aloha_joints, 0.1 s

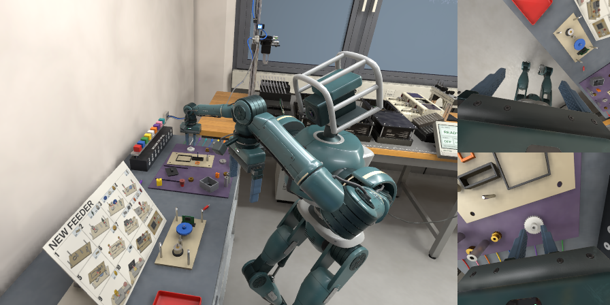R joints 63 87 -76 39 -81 81 -106, 266 -774 51, 0 0 -100, 84 -54 0, 29. L joints 117 27 -76 89 -63 115 -109, 403 105 381, 0 0 -100, 0 -100 0, 110. Torso joints 362. Base. Camera 721 656 824, -39 -79 -48, -91 41 5
[2.050, 0.470, -1.322, 1.554, -1.108, 2.013, -1.896, 1.00, 1.100, 1.515, -1.327, 0.682, -1.413, 1.407, -1.848, 0.26, 0.362, 0.000, 0.000, 0.000]

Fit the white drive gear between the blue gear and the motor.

[2.050, 0.471, -1.321, 1.555, -1.108, 2.013, -1.895, 1.00, 1.064, 1.499, -1.344, 0.664, -1.373, 1.371, -1.859, 0.26, 0.362, 0.000, 0.000, 0.000]
